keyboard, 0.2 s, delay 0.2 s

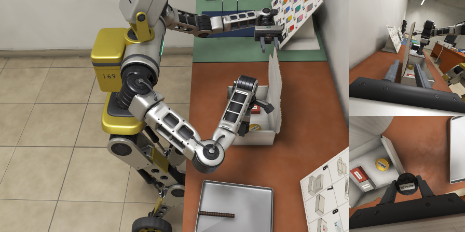R 170 1095 925, -1 100 -1, -23 -1 -97, 51. L 318 1020 1275, -7 9 -99, -100 1 7, 40. Base. Camera 1221, -6 74 67, 100 7 0

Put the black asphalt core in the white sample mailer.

R> d3 f18 w25 q2 j1 x10
